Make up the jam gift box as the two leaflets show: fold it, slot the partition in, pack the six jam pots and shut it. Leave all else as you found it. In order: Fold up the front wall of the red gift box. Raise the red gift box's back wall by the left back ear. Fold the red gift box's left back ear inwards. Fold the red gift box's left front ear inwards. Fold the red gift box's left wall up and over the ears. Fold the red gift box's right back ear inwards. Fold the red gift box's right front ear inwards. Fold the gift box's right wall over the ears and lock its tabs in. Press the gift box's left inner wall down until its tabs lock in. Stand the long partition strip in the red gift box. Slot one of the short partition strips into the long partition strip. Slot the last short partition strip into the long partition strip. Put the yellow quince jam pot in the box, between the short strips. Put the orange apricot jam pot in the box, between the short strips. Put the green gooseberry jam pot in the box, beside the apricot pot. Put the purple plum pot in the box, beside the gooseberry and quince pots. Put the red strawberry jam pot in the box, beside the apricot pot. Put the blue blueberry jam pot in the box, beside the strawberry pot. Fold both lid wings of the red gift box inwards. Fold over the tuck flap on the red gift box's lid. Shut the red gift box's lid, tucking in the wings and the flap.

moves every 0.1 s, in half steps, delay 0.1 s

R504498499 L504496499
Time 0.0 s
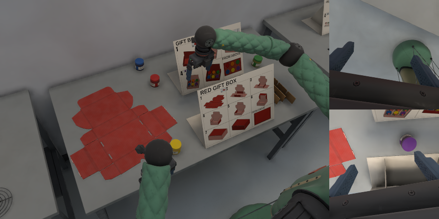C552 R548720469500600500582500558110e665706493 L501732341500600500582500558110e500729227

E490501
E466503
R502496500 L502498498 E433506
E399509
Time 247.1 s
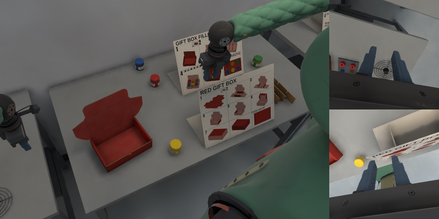C552 R555692440499600500594501535030e674593453 L385712366499600500551500414030e387599252

B501439531
B501441530
B502444529
B502445528
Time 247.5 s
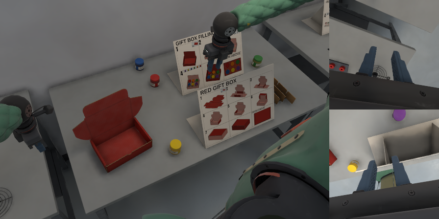C552 R560692453499600500590501543030e677593477 L398711364499600500558501419030e409599251

B501447527
L500498497 B501452525
B501454524
B501457521
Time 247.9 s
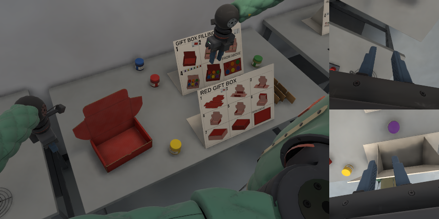C552 R563692466499600500586501550030e678593498 L408712364499600500565500424030e428599252

B501461519
B501466518
B501469516
B500474513
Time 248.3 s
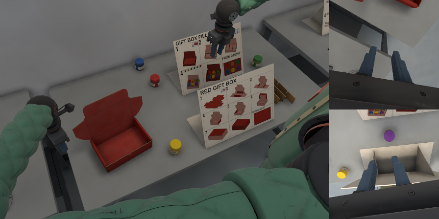C552 R564692475499600500583501555030e677593513 L416712365499600500569501427030e442599253

B500479511
B500484509
B500489506
B500494503
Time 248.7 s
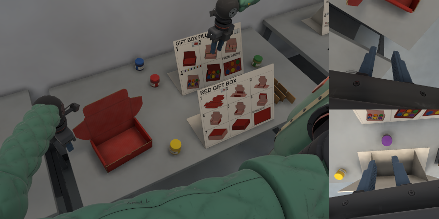C552 R565692480499600500582501558030e677593520 L420712365499600500571501430030e448599254

hold
hold
E499500
E484502
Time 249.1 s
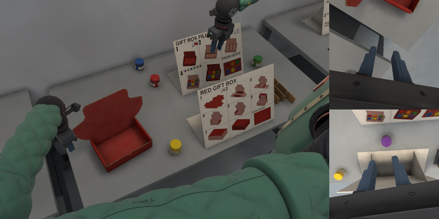C552 R565692480499600500581500558030e677593521 L420712365500600500571500430030e448599254

E458504
E431507
E420507
E430506
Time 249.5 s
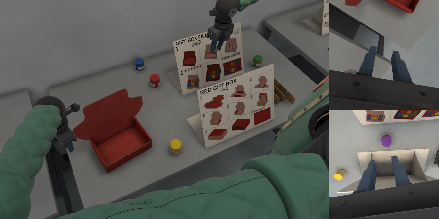C552 R565692480499600500581500558030e677593520 L420712365499600500571501430030e448599254

hold
hold
hold
hold
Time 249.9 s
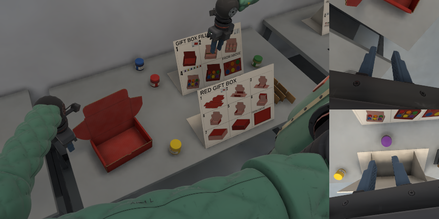C552 R565692480499600500581500558030e677593520 L420712365499600500571501430030e448599254

hold
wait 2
R512498503e503512499 Le497514512
R521498507
R534498512500502500500
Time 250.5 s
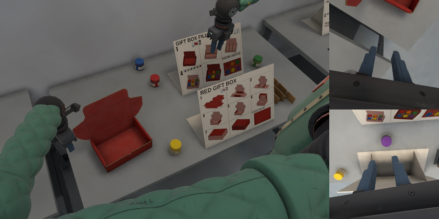C552 R566693481499600500582500558030e680595520 L420712365500600500571501430030e449600254

R543494516
R559498521500502500500
R568498525500504500500
R580498527500504500500
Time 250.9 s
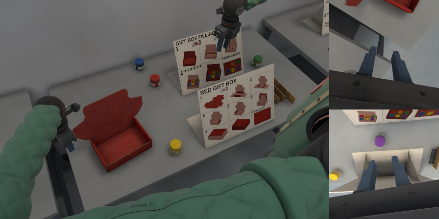C552 R576692485499600500582501557030e695598516 L420712365499600500571501430030e449600254

R590498528500504500500
R592498528501504498500
R595498527501504498500
R591498521500504500500
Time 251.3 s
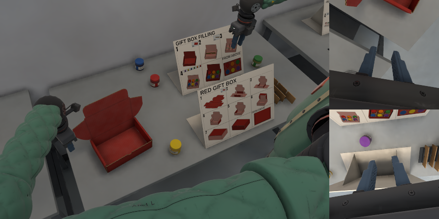C552 R595692491499600500584501554030e720604505 L420711365499600500571501430030e449600254

R592498519500504500500
R592500518501506498500
R595502517
R597502513499504497500e580530425
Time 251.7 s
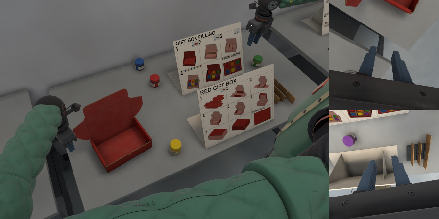C552 R615692496499600500586500551030e742610488 L420712365499600500571501430030e448600254

R596500510500506500500 Le496504514
R601508504500506500500e575532415
R602518496
R594518494501504498500e556508424
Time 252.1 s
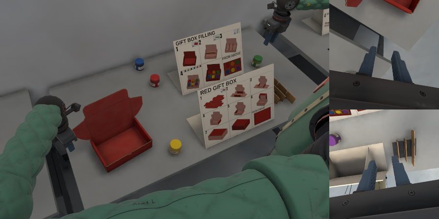C552 R636694498499600500588501548030e760617468 L420712365499600500571500430030e449601254

R593530496501506498500
R586544493501506498500e541506430
R576552489500504500500
R563566490e521500461
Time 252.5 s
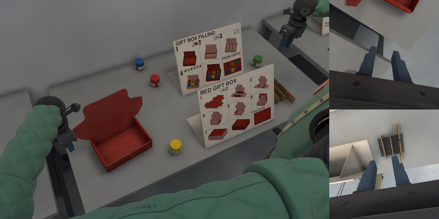C552 R655702497500600500589500545030e771619450 L420711365499600500571501430030e448600255

R551578491
R536574492
R525564493e489468532
R516556494e479456550
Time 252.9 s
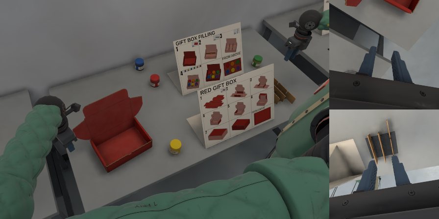C552 R665719496500600499590501544030e772616448 L420711365499600500571501430030e448601255

R511548494e475458554
R506534496e476468546 Le498496510
R502524494
R502508496e485488526
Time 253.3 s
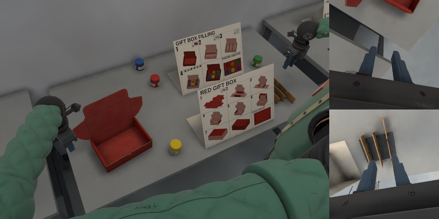C552 R667728495500600499590500544030e769609456 L420711365500600500571500430030e448600255

hold
hold
hold
hold
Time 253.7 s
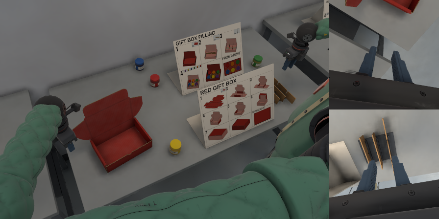C552 R668730495500600500590500544030e768608457 L420711365499600500571501430030e448600254

hold
R499496497
R499496497
hold
hold
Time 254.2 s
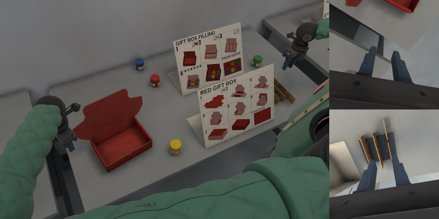C552 R667730495500600500590500544030e768608457 L420712365499600500571500430030e448600255

R500506504500500500503e485494526
R499520513e473488543
R498534519e458478563
R501544524503502499493e445468579 Le499504508
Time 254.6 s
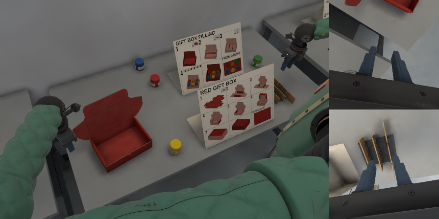C552 R667734498500600499590501544033e764605464 L420711365499600500571501430030e448599256

R499562528e433476591
R497572527500500500491e424488592
R498576521500500500500
R500572515
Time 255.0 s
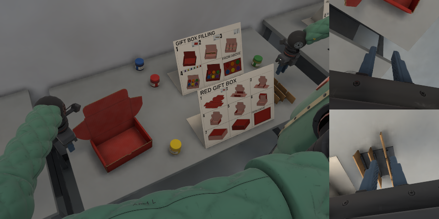C552 R666750504500600500590500544024e750602481 L420711365499600500571500430030e448600255

R502570505
R500554500e444520550
R502542496
R502526496e473518523
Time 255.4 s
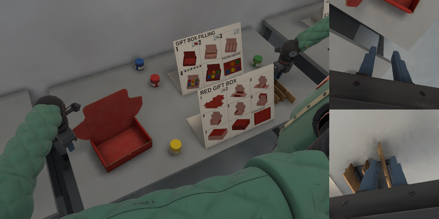C552 R667763505500600500590500544024e739605491 L420712365499600500571500430030e449601254

R501510498 Le496496516
hold
hold
hold
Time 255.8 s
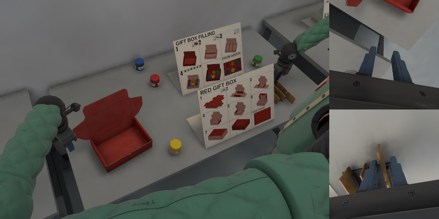C552 R667765505500600500590500544024e737606493 L420712365499600500571501430030e448600254

R500502496500500500491
R498504495500500500476
R500502496
hold
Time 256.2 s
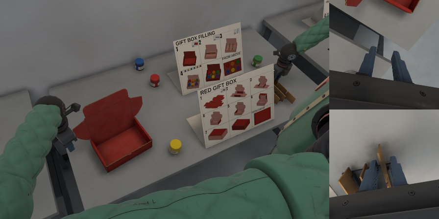C552 R666766505500600500590500544004e736606494 L420712365499600500571500430030e448600254

hold
hold
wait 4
R501492498
R502484496
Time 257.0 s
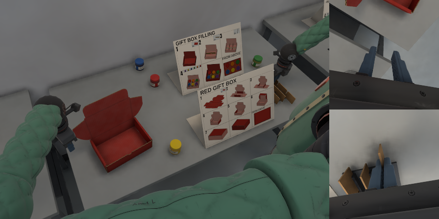C552 R666766505500600500590500543003e736606493 L420712365499600500571500430030e448600254

R502474496e506490496
R502462496e509484493
R501450498e516476487
R500442496e520474484 Le498510510
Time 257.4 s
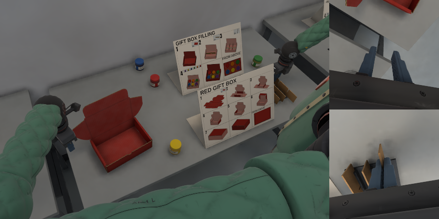C552 R667760505500600500590500544003e741602490 L420711365499600500571501430030e448599255

R498440495
R498446495
R496466498
hold
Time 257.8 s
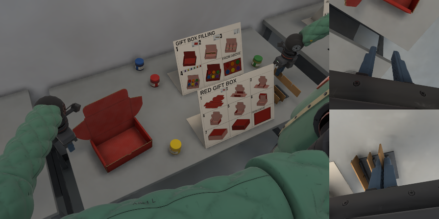C552 R666749504500600500590500544003e746598485 L420712365500600500571500430030e448600254

R501498498
hold
hold
hold
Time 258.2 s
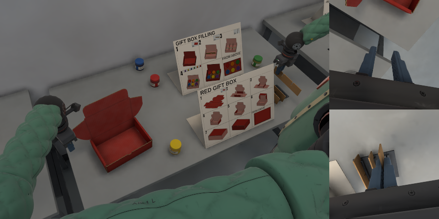C552 R666749505500600500590500544003e746598485 L420712365499600500571500430030e448600255

hold
R502494494
hold
hold
